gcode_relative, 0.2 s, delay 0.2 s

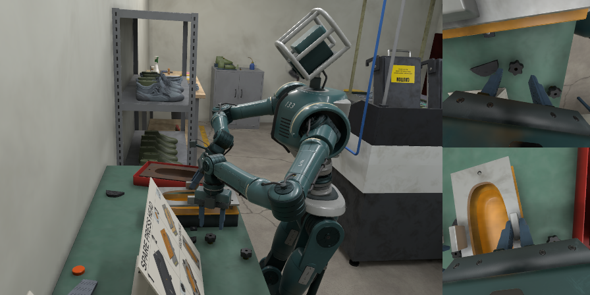R 449 30 112, 51 7 -86, 13 -99 -1, 14. L 372 247 71, 0 0 -100, -97 22 0, 54. Base. Camera 379 1345 697, -2 -95 -31, -100 0 6

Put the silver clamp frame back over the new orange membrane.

T1 G91 G1 X0.0 Y0.2 Z-12.0 A-1.0 B-0.1 C-0.2 S33.8
